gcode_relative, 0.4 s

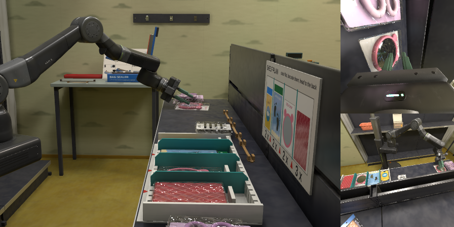R 767 -459 36, 25 -86 -45, 12 -43 89, 24. Base. Camera -819 -1061 342, 89 39 -22, 40 -92 0

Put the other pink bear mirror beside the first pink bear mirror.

G91 G1 X-0.2 Y0.6 Z1.9 A0.0 B0.0 C0.0 S25.6
